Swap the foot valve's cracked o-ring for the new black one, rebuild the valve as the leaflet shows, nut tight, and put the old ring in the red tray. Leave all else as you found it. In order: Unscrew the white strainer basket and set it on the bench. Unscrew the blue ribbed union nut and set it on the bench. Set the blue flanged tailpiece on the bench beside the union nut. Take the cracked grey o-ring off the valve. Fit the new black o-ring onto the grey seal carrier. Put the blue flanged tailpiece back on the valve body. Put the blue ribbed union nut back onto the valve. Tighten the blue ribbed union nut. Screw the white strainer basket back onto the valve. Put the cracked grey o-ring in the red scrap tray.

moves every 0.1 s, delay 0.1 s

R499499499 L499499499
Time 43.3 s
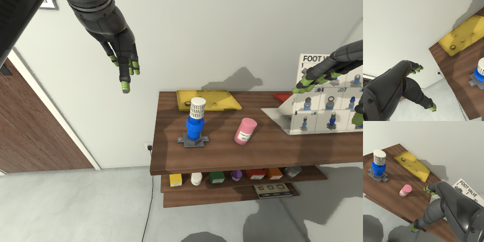C540 R573527304499600500484500599096t515488623i521606624m504606625r487607622l472604602e625509226 L469530326501600499513499401096t515512623i521394624m504394625r487393622l472396602e414527277 E492522

hold
Ri501500500r500489501l500498501
Ri502500500m501500500r500458494l502476507
Rm502500500r502436467l506446496
Rr503448447l507438468
Ri501500500r502475456l504461454
Rl502488462
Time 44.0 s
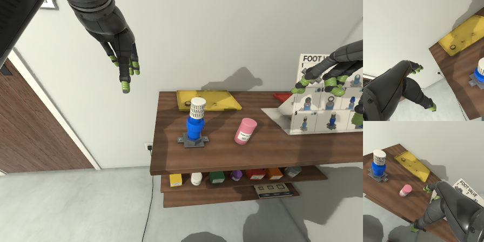C540 R573527304499600500484500599096t515488623i523606624m506606625r490540581l478542588e625509226 L469530326500600499513499401096t515512623i521394624m504394625r487393622l472396602e414527277 E492522

hold
Rr500501495l501500494
Rr500500498l500500498
R501498498501500500500r500500498
R503496497r500500498
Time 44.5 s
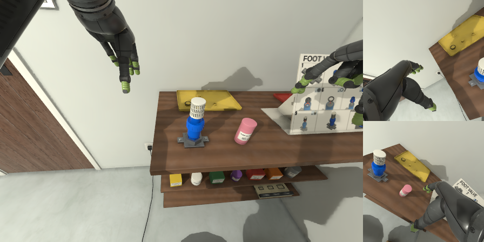C540 R573527304499600500484499599096t515488623i524605624m506606625r490540568l479539560e626509226 L469530326500600499513499401096t515512623i521394624m504394625r487393622l472396602e414527277 E492522

R505495497502499500500r500500498
R507494496503499500500e504505493
R510493496504499500500r500501499
R512492494505499500500e506509489
R513492494506498501500e507513489
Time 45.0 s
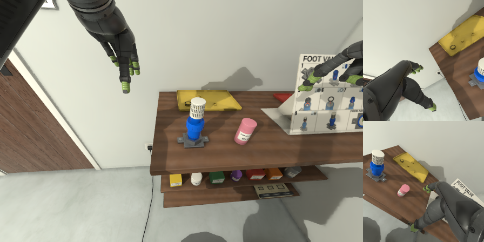C540 R577525303499600505483495598096t515488623i524605624m506606625r490540566l478539560e628513223 L469530326500600499513499401096t515512623i521394624m504394625r487393622l472396602e414527277 E492522

R514491494507498501500
R516491493507498500500e508517490
R517491493508497500500e508518489
R516491492509496500500e508520490
R515492493509496500500e509522493
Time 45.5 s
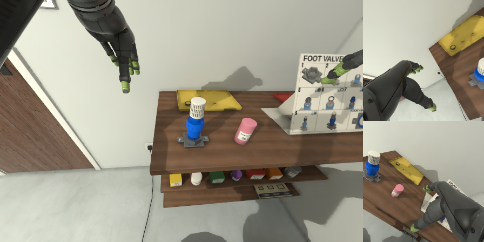C540 R585521300496598518479482596096t515488623i524605624m506606625r490540566l478539560e632522218 L469530326501600499513499401096t515512623i521394624m504394625r487393622l472396602e414527277 E492522

R514492493509495499500e508523495
R513491494510494499500e508525498
R512492495511494499500e508526501
R510491496511493498500
R507491496511492497500e506524506
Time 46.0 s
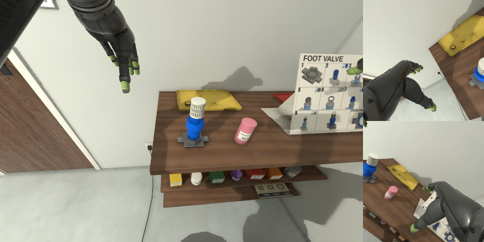C540 R592518299494594535470465589096t515488623i524605624m506606625r490540566l478539560e637536218 L469530326501600499513499401096t515512623i521394624m504394625r487393622l472396602e414527277 E492522

R504491498512492496500
R502489499513492496500e503522511
R499487499513491495500e503520516
R496486500513491493500e502517519
R493484500513491492500e501513521
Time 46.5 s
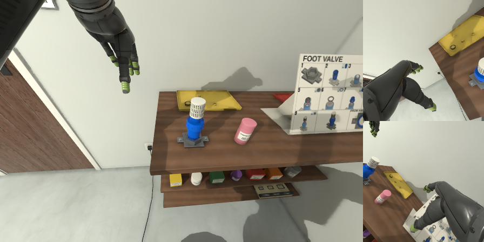C540 R594513299494584553455450574096t515488623i524605624m506606625r490540566l478539560e638547224 L469530326500600499513499401096t515512623i521394624m504394625r487393622l472396602e414527277 E492522

R489481502513492496500e499510523
R479469510512492512500
R466469523503492529500e495503538
R455492532489492528500e491498545
R448521533479491513500e488494546 Le500500500
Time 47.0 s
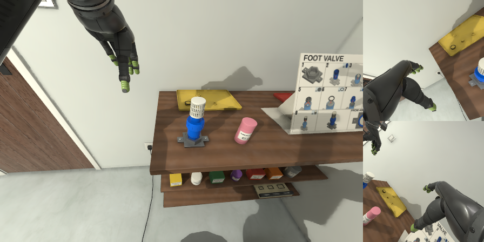C540 R583502306471573562457432560096t515488623i524605624m506606625r490540566l478539560e636550242 L469530326500600499513499401096t515512623i521394624m504394625r487393622l472396602e414527277 E492522

R446536527477491499500e486491544
R448537520479491493500e483489542
R451534514481493491500e482486539
R455531508483495490500e481484533
R460528504485496488500e481484530
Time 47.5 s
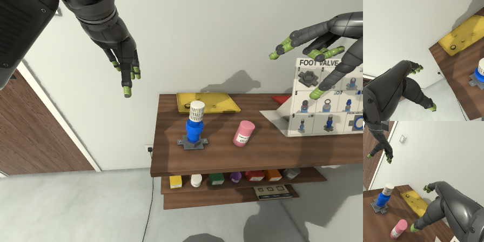C540 R558520317469591527446460574096t515488623i524605624m506606625r490540566l478539560e627544262 L469531327500600499514499401096t515512623i521394624m504394625r487393622l472396602e414529277 E492522

R464523501487497488500e481482526
R470523499489498488500e482484522
R475519499491499489500
R479516499493499490500e484485515
R484514498494500490500
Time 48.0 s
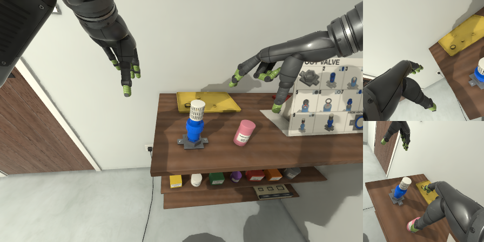C539 R543533317487599506437487577096t515488623i524605624m506606625r490540566l478539560e618537273 L469532327500600499513499401096t515512623i521394624m504394625r487393622l472396602e414529277 E492522

R487510497496500492500e489488508
R491508497497500494500 Le501505503
R494504499498500496500e494494504
Le502506504
Re500492496
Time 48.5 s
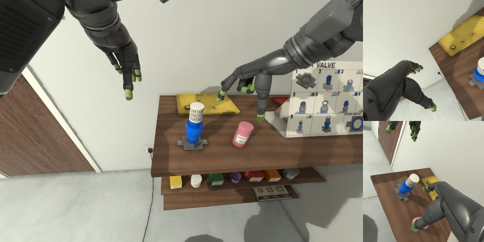C539 R538540318499600500437500577096t515488623i524605624m506606625r490540566l478539560e614535278 L469535328500600499514499401096t515512623i521394624m504394625r487393622l472396602e414530278 E492522

R499502497 Le501506504
Re501495496
Le501506504
hold
hold
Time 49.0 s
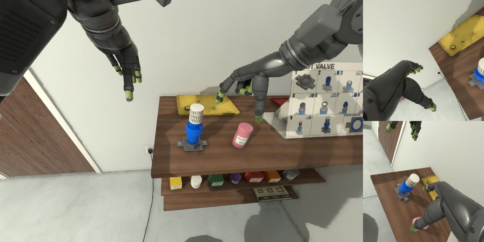C539 R538539318499600500437499577096t515488623i524605624m506606625r490540566l478539560e614536279 L469533328501600500514500401096t515512623i521394624m504394625r487393622l472396602e414531279 E492522

R494492502500497500500t500502501i500499501m500498500
R489491502500494500500t500505501i500495501
R484490503500491500500t500502501i500497501
R481491505500489500500t500505502i500497501m500495501
R477493506500487500500t500513503i500497501m500491501r500500498l501500498
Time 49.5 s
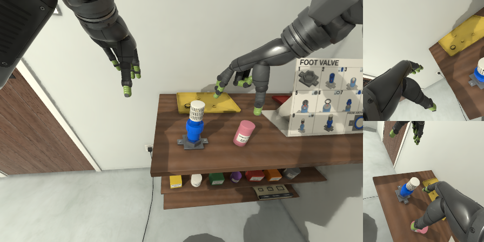C539 R534535318499600500430499571096t515491624i523599626m506604625r490540566l478539560e609533282 L469532327500600499514499401096t515512623i521394624m504394625r487393622l472396602e414529278 E492522

R473496507500485500500t500505500i500500499m500496500r500499500l501500500
R468498508501482500500i500500499m500497499r500500501
R465499509501481500500i500499498m500497499r500500501l500500501
R467500510500482500500t500499499i500497498
R474501509500485500500t500502500i500496498m501495500
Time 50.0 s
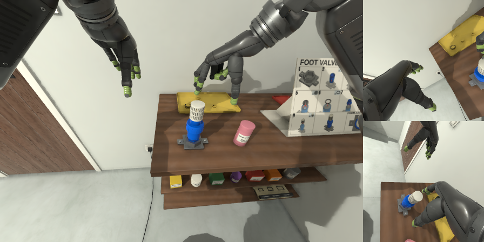C539 R520534323499600500412499548084t515497625i523596627m506596625r490540566l479539560e596533290 L469532327500600499514499401096t515512623i521394624m504394625r487393622l472396602e414529278 E492522

R483502505500490500500t500505500i501499499m501496500
R491504502501494500500t500505500i501496500m500495500
R497509500t500505500e501504501
R499513500t500505500i500496500m500497500
R500510500t500514500i499492500m500493499r500500497l500500498
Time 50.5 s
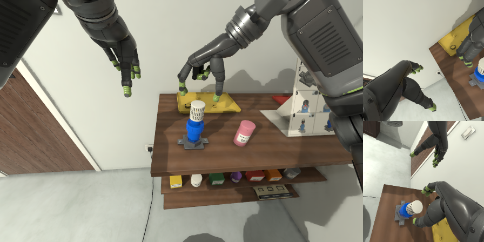C539 R514536325500600500407500536072t515503624i524590625m506590625r490540566l479539560e593534292 L469531326501600499514499401096t515512623i521394624m504394625r487393622l472396602e415529277 E492522

Rt500501500i499500500m500499500r501500500l501500500
Ri500502500m500501500r500500501
Rl500500501
hold
hold
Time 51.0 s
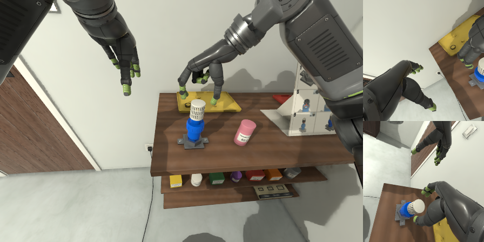C540 R514538325499600500407499536069t515505624i524589625m506589625r490540566l478539560e593534292 L469531326501600499513499401096t515512623i521394624m504394625r487393622l472396602e415529277 E492522

hold
R500498498
hold
R499498498
hold
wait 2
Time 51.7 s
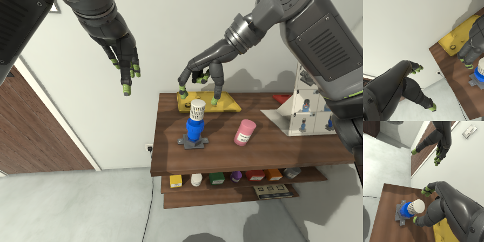C540 R514538325499600500407499536069t515505624i524589625m506589625r490540566l478539560e593534292 L469531326501600499513499401096t515512623i521394624m504394625r487393622l472396602e415529277 E492522

R500503499t500501500i500498500m500499500
R500507499t500503500i500497500m500497500
R500510499t500505500m500498500r500500499
R500510498t500514500i500494500m500494500r500500497l501500498
R501511498t500503500i500497500m500497500r500500499l501500500
R501512498t500509500i500494500m500494500r500500499l500500499
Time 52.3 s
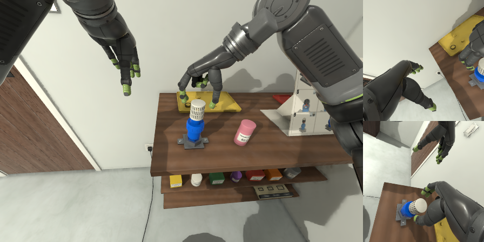C540 R514542325499600500407499536056t515513625i524584625m506585625r490540565l479539559e595537292 L469531326501600499513499401096t515512623i521394624m504394625r487393622l472396602e415529277 E492522

R500511499t500497500i500499500m500499500r500500502l500500501
R500508499i500499500
hold
hold
R499499499
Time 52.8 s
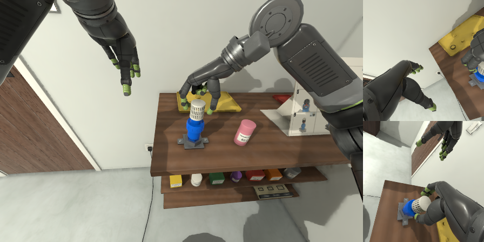C540 R514547325499600500407499536055t515512625i524582625m506583625r490540566l479539560e596539292 L469531326501600499513499401096t515512623i521394624m504394625r487393622l472396602e415529277 E492522

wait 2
Rt500505500i500495500m500495500
hold
Ri500495500
Rt500504500i500495500m500495500
Rt500504500i500495500m500495500
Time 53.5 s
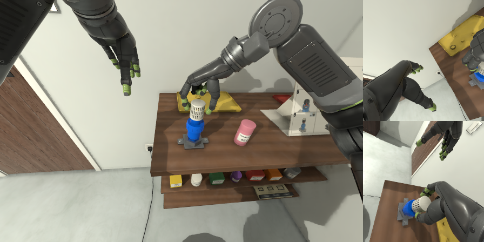C540 R514547325499600500407499536046t515516625i524577625m506578625r490540566l479539560e596539292 L469531326501600499513499401096t515512623i521394624m504394625r487393622l472396602e415529277 E492522

Rt500504500i500495500
Rt500504500i500495500m500496500
Rt500504500i500495500m500495500
R500499499t500501500i500499500m501500500
Rt500508498i499497499m500498499r500500499l500500499
Rt501515497i499495499m500496499r500500497l501500497
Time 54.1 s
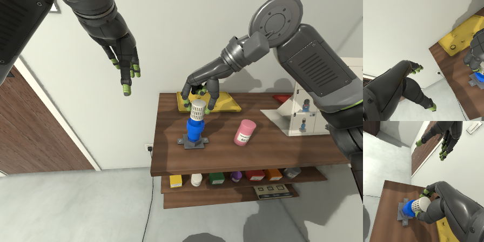C540 R514547325499600500407499536037t515520625i524572626m507573625r490540566l479539559e596539292 L469531326501600499513499401096t515512623i521394624m504394625r487393622l472396602e415529277 E492522

Rt501518496i499492498m499492498
Ri499491498r500500497
Rt501517496i499489498m500491497r500500497l501500497
Ri499490498
Rr500500497
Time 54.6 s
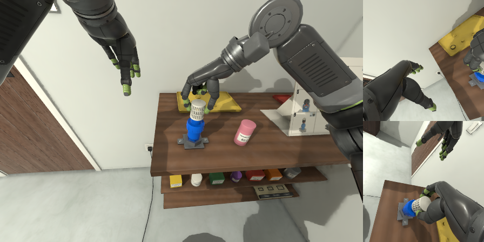C540 R514547325499600500407499536035t515522624i524571625m506572625r490540561l479539555e596539292 L469531326501600499513499401096t515512623i521394624m504394625r487393622l472396602e415529277 E492522

Rr500500497l500500498
hold
hold
R499498499r500501498l500501498
R499497499
R499496499
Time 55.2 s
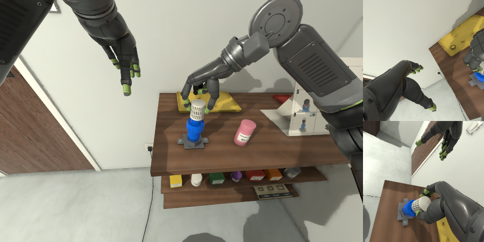C540 R514547325499600500407499536035t515522624i524571625m506572625r490540557l479540552e596539292 L469531326501600499513499401096t515512623i521394624m504394625r487393622l472396602e415529277 E492522

Rr499501499l500501499
R499496499
R500496499
R500496499t502517496r500502499l500501500
R500496499
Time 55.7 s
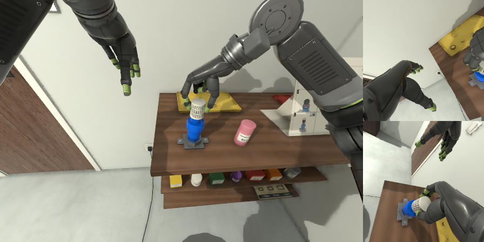C540 R514546325499600500407499536035t515522624i524571625m506572625r490541556l478541551e596539292 L469531326501600499513499401096t515512623i521394624m504394625r487393622l472396602e415529277 E492522

R499496499
hold
R499497498
R499497498
hold
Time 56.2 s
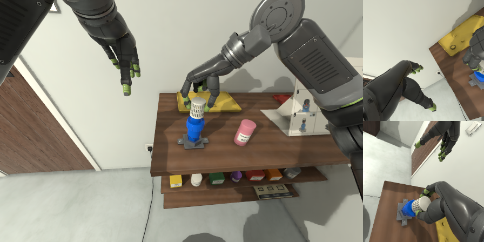C540 R514545325499600500407499536035t516522624i524571625m506572625r490543556l478542551e596538292 L469531326501600499513499401096t515512623i521394624m504394625r487393622l472396602e415529277 E492522

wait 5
R500499499t502525493i498487497m499488496
R501500499t503528492i498485496m499486496
R501501499t503529491
R500501499i498484496
R499501499
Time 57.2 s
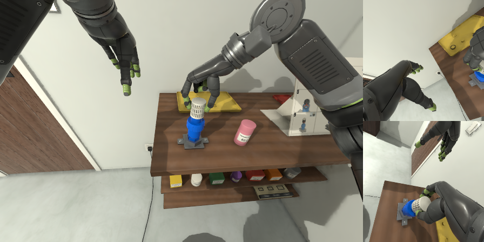C540 R514545325499600500407499536034t516522624i524571625m506572625r490543556l478542551e596539292 L469531326501600499513499401096t515512623i521394624m504394625r487393622l472396602e415529277 E492522

R499502499m500486495
R499502499
R499501499
hold
hold
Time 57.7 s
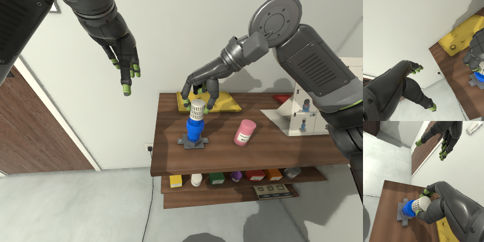C540 R514547325499600500407499536034t516522624i524571625m506572625r490543556l478542551e596540292 L469531326501600499513499401096t515512623i521394624m504394625r487393622l472396602e415529277 E492522

hold
R499499499500498500500
R500499499500496500500
R500499499500495500500t501528491
R500499499500494500500
R500499499500493500500
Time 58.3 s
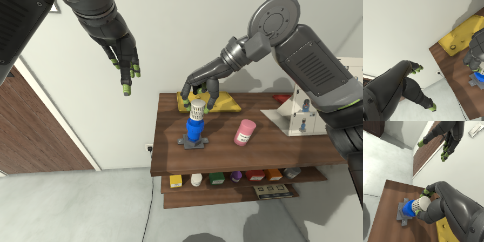C540 R514547325499600500405499530034t516522624i524571625m506571625r490543556l478542551e595540293 L469531326501600499513499401096t515512623i521394624m504394625r487393622l472396602e415529277 E492522

R500499499500492500500
R499499499500491500500e497500501
R499499499500491500500
R500499499500491500500
R500499499500491500500
